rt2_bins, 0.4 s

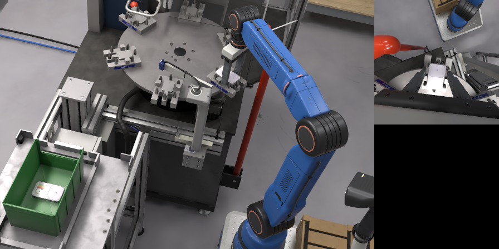R 540 -413 49, 0 0 -100, 48 88 0, 68. Camera 541 1076 1487, 6 -64 -76, -97 -21 10

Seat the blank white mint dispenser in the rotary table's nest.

0 128 129 137 128 128 128 119
